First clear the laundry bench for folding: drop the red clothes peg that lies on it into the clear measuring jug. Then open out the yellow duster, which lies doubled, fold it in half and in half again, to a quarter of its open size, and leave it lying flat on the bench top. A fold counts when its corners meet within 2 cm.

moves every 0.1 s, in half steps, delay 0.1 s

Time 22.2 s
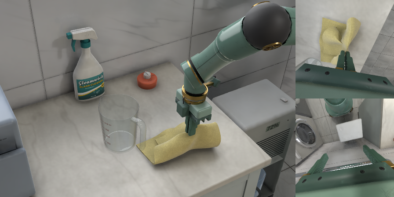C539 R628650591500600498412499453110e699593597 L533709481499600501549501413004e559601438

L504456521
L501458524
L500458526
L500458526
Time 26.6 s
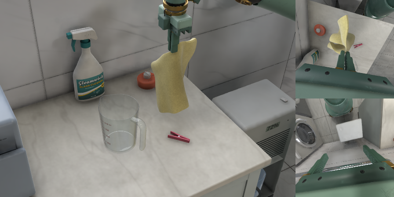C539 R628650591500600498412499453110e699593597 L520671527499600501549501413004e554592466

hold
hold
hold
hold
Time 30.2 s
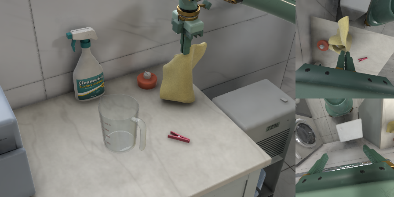C539 R628650591500600498412499453110e699593597 L533688546499600501549501413004e550600481

L519524469
L519524469
L520526468
L519524469
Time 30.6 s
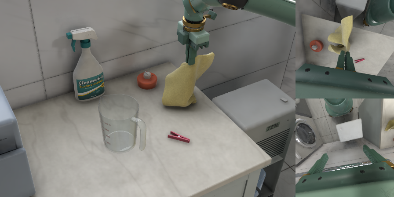C539 R628650591500600498412499453110e699593597 L537694540499600501549501413004e550602476

L519524469
L520524468
L520522468
L520522468
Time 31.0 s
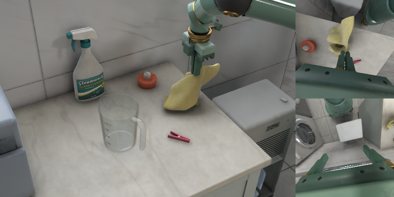C539 R628650591500600498412499453110e699593597 L541699533499600501549501413004e549604471

L520522468
L518520467
L514514473
L512510481
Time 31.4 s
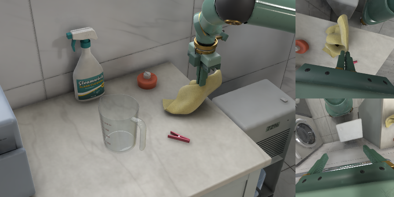C539 R628650591500600498412499453110e699593597 L545704526499600501549501413004e549606466

L506506490
hold
hold
hold
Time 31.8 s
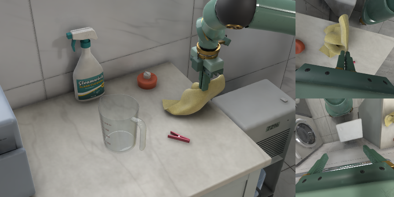C539 R628650591500600498412499453110e699593597 L546705525499600501549501413004e549606465

hold
hold
hold
L504504493
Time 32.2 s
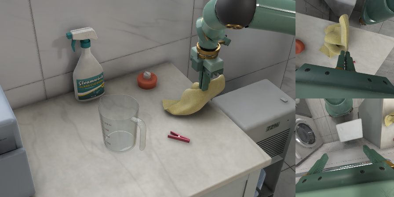C539 R628650591500600498412499453110e699593597 L546705525499600501549501413004e549606465

L509510485
L516516477
L520522472
L521524470
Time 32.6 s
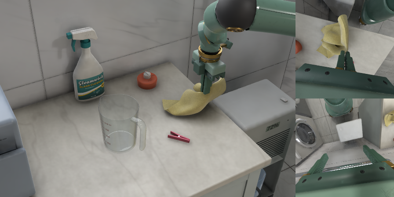C539 R628650591500600498412499453110e699593597 L549708521499600501549501413004e549608462

L521526470
L519526469
L519524469
L517524468
